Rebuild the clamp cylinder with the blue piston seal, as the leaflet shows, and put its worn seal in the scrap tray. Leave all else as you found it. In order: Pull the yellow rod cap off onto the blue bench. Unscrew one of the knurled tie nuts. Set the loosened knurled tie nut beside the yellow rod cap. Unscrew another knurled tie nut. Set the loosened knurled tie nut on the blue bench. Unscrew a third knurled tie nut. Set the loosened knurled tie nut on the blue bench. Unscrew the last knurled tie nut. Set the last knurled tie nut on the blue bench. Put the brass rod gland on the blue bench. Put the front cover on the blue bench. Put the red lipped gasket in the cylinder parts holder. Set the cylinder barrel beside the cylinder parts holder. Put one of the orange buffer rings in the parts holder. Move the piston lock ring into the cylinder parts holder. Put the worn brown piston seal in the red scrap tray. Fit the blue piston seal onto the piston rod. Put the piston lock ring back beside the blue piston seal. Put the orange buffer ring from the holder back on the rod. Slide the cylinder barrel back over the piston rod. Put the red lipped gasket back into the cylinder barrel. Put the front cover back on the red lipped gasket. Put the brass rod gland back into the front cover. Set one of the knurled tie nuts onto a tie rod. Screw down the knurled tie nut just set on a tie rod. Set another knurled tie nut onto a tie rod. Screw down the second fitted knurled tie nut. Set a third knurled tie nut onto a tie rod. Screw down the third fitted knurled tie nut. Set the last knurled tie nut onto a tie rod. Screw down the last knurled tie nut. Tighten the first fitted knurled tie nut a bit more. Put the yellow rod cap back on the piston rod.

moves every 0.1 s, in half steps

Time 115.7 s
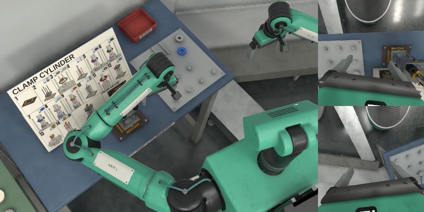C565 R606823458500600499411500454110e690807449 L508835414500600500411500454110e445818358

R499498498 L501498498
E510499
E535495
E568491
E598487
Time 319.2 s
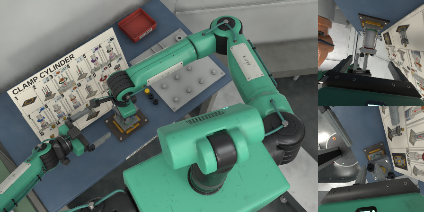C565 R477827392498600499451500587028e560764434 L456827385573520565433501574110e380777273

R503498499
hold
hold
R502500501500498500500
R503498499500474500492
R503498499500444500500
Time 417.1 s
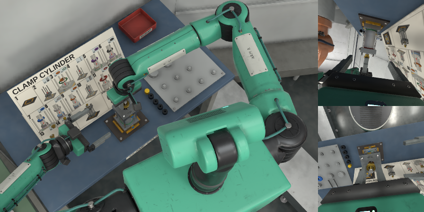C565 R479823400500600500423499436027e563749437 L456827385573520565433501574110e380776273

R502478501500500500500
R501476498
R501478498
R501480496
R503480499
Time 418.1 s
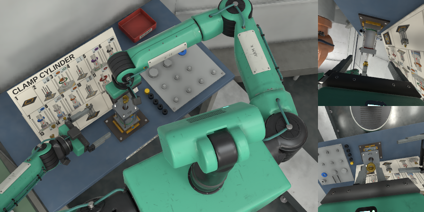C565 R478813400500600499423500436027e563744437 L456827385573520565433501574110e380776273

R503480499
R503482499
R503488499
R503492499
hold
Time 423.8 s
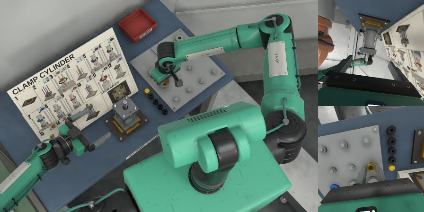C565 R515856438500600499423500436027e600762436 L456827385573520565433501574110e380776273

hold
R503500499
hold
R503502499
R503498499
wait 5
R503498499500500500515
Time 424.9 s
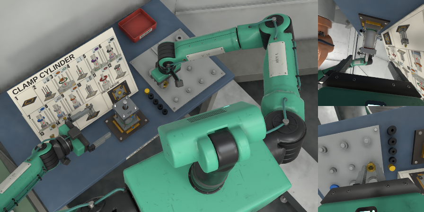C565 R515856438500600499423500436028e600762436 L456827385573520565433501574110e380776273

R503498499500500500513
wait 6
R501500498
hold
R501498498
hold
R501498498
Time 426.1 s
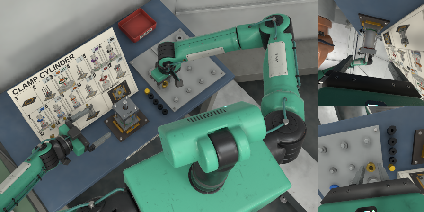C565 R515856438500600499423500436040e600762436 L456827385573520565433501574110e380776273

R501496498
R503486499
R503470499502500501540
R503452497502500501540
R503438497500500500533
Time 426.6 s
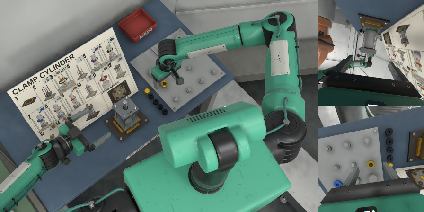C565 R515849438500600500423500436080e602759436 L456827385573520565433501574110e380776273

R499424497
R494416494
R487416487
R478420478
R464428462
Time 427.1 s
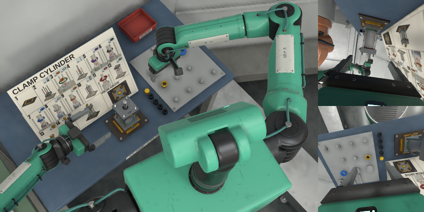C565 R511828435500600500423500436086e603750437 L456827385573520565433501574110e380776273

R455438453
R453444446e446474509
R453450446
R452456443
R447462440
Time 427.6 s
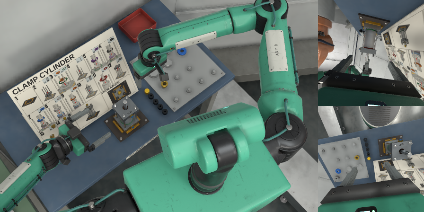C565 R498815421500600500423500436086e590744439 L456827385573520565433501574110e380776273

R442476434
R440486433
R440496433
R443504438
R452524448
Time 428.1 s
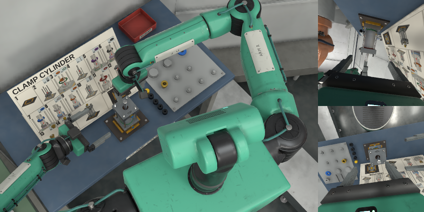C565 R482813404500600500423500436086e570744438 L456827385573520565433501574110e380776273

R464542458
R481554475
R496554492
R504544501
R504530501
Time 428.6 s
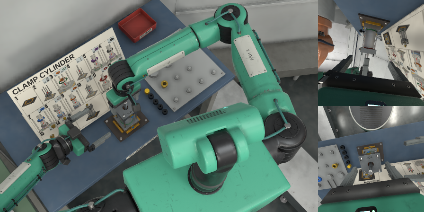C565 R478826400500600500423500436086e562752436 L456827385573520565433501574110e380776273

R503516499
hold
R502498501
hold
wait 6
R504502501
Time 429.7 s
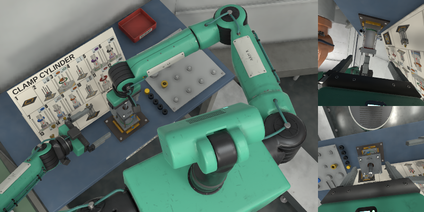C565 R478828400500600500423500436086e562753436 L456827385573520565433501574110e380776273

R504506501
R503508499
R503510499500502500500
R504512499
R504514499
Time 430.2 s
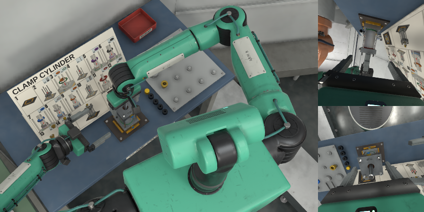C565 R478830400500600500422500437086e562755436 L456827385573520565433501574110e380776273

R503514499
R503510497
R503508499
R503506499
hold
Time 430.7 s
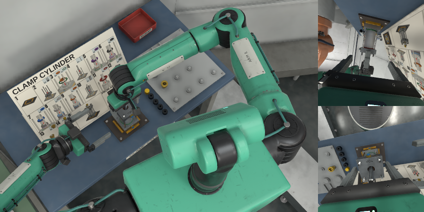C565 R478833400500600499422500437086e562756436 L456827385573520565433501574110e380776273

R503500499
hold
hold
R504498499500500500460
R504498499500500500460
R503498499500500500460
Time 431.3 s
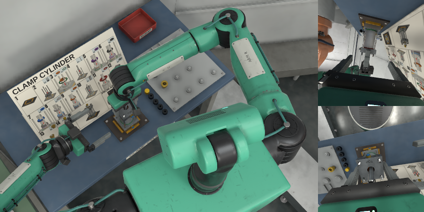C565 R479834400500600500422500437070e562756436 L456827385573520565433501574110e380776273

R503498499500500500490
R503498499500500500490
R503498499500500500490
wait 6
R503496499
R503494499
R502492501
R502490501
R502490501
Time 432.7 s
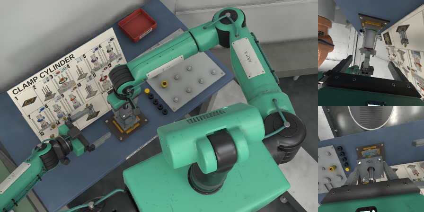C565 R478833400501600499422500437070e562756436 L456827385573520565433501574110e380776273

R503490499
R503490499
R504490499
R504490499
R504492499
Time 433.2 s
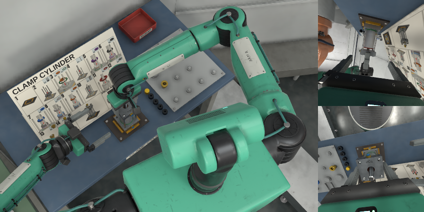C565 R479831400501600499422500437070e562755436 L456827385573520565433501574110e380776273

R504492499
hold
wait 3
R503494499
R503492499
R503490499
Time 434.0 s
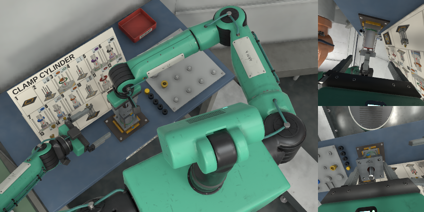C565 R479830400501600499422500437070e562754436 L456827385573520565433501574110e380776273

R503488499
R503488499499500502500
R504488499
R504486499
R503484499
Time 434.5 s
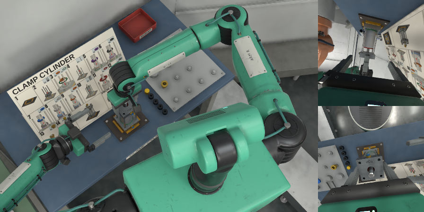C565 R479828400500600499422499437070e563753436 L456827385573520565433501574110e380776273

R503484499
R503486499
R502488501
R502490501
R503492499
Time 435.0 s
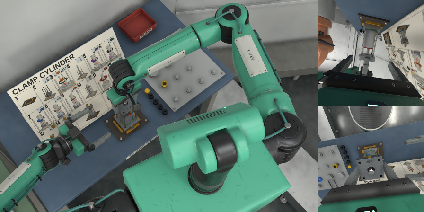C565 R479825400500600499422499437070e563752437 L456827385573520565433501574110e380776273

hold
hold
R503496499
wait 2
R503492499
R503486497
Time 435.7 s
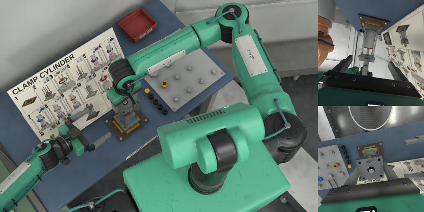C565 R479824400500600499422499437070e563751437 L456827385573520565433501574110e380776273

R501480496
R501478498
R501474498
R503470499
R504466499
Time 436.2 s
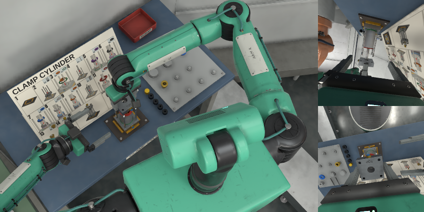C565 R478818400500600499422499437070e563749437 L456827385573520565433501574110e380776273

R504466499
R503470499
R503474499
R503480499
R503486499
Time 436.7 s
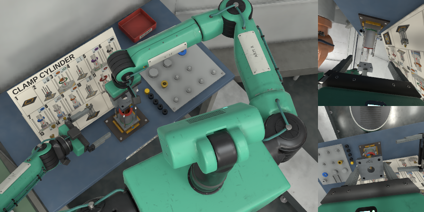C565 R478812400500600499422500437070e563745437 L456827385573520565433501574110e380776273

R503492499
hold
hold
R510496508
R521494520
R533494534
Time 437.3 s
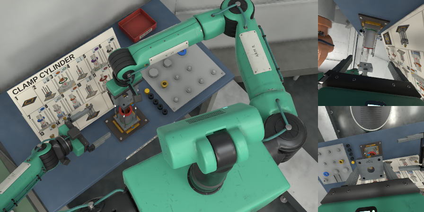C565 R480811402500600499422499437070e566744438 L456827385573520565433501574110e380776273

R542496546
R551496555
R555494563
R550496570
R544502576
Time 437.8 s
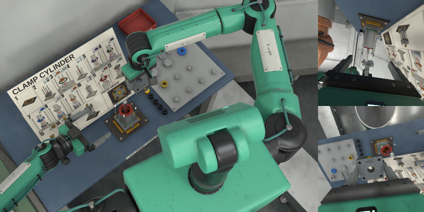C565 R492811417500600499422499437070e582744439 L456827385573520565433501574110e380776273

R539510579
R532516580e534500499
R526516580
R522512579
R518514578502500501500
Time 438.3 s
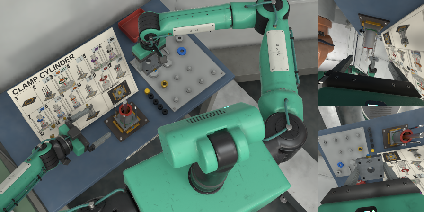C565 R499815439500600499422499437070e591745439 L456827385573520565433501574110e380776273

R517518575
R517522580
R519522582
R522528579
R524536573
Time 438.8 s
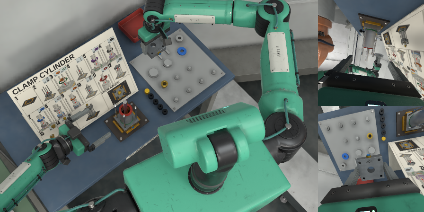C565 R503821460500600499422499437070e593748439 L456827385573520565433501574110e380776273

R524546565
R522552558
R522558554
R519558549
R517564544
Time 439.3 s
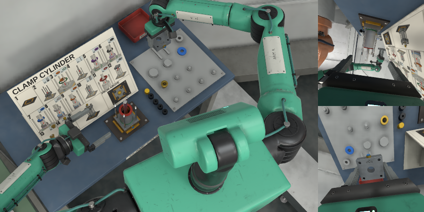C565 R509836477500600499422499437070e591756438 L456827385573520565433501574110e380776273

R513570536
R507570522
R502560507
R500544500
R501530498
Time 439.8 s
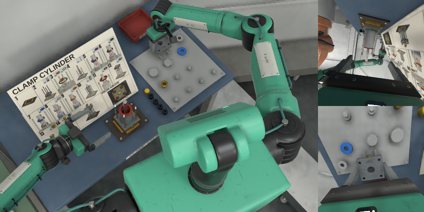C565 R510853482500600499422499437070e585765437 L456827385573520565433501574110e380776273

R501514496
R501502498
hold
R503496499
hold
R503500499
